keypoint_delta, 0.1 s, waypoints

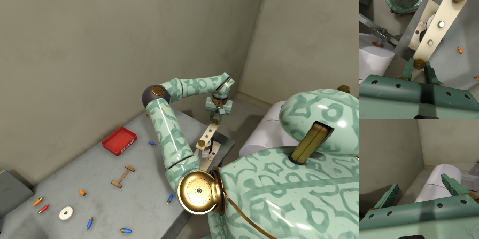R 583 587 701, 10 34 93, 99 -2 -10, 110. L 175 612 628, 0 100 0, -96 0 28, 27. Base. Camera 1594, 0 69 72, 100 -1 0

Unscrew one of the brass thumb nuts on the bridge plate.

R500501499499496502499497502 L499499500526501485476501513 B500500500
